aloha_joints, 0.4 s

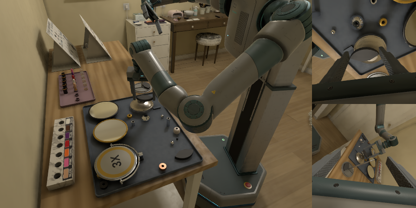R joints 77 85 -85 93 -21 85 -147, 455 -404 307, -10 94 -33, 61 32 72, 128. L joints 54 24 -58 106 -113 102 149, 549 55 87, -4 -20 -98, 99 -16 -1, 83. Torso joints 743. Base. Camera 583 848 614, -9 -81 -58, -99 11 0
[0.938, 0.424, -1.010, 1.855, -1.966, 1.773, 2.607, 0.65, 1.342, 1.477, -1.482, 1.630, -0.365, 1.478, -2.560, 1.00, 0.743, 0.000, 0.000, 0.000]

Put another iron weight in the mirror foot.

[1.003, 0.187, -1.092, 1.667, -2.019, 1.753, 2.576, 0.57, 1.341, 1.477, -1.482, 1.631, -0.364, 1.476, -2.560, 1.00, 0.743, 0.000, 0.000, 0.000]
